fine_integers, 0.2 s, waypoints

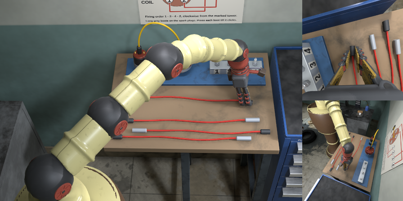R 504 -682 967, -6 -19 -98, -93 36 -1, 18. Camera -588 -288 2455, 61 -1 -79, -11 -99 -7
50379,-68176,96695,16842,-24476,1855,1797

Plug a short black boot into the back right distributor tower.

51016,-67564,98573,17213,-25417,1881,0
